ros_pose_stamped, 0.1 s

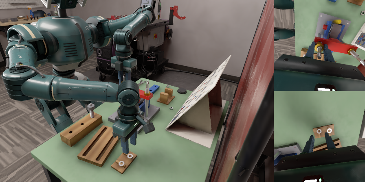R 582 -228 71, 0 0 -100, -1 -100 0, 36. L 393 4 165, 1 0 -100, 100 0 1, 29. Base. Camera 827 -572 522, -47 74 -49, 84 54 1
right_pose: {position: {x: 0.5820, y: -0.2283, z: 0.0710}, orientation: {x: -1.000, y: 0.003, z: -0.001, w: 0.001}}
right_gripper: {position: 0.0361}
left_pose: {position: {x: 0.3931, y: 0.0037, z: 0.1646}, orientation: {x: 0.707, y: 0.707, z: 0.002, w: 0.003}}
left_gripper: {position: 0.0286}
base: {forward: 0.0000, left: 0.0000, turn_left: 0.000}

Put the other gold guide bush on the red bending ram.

right_pose: {position: {x: 0.5818, y: -0.2284, z: 0.0713}, orientation: {x: -1.000, y: 0.003, z: -0.001, w: 0.001}}
left_pose: {position: {x: 0.3926, y: 0.0045, z: 0.1620}, orientation: {x: 0.707, y: 0.707, z: 0.003, w: 0.001}}
left_gripper: {position: 0.0000}
base: {forward: 0.0001, left: 0.0001, turn_left: 0.000}
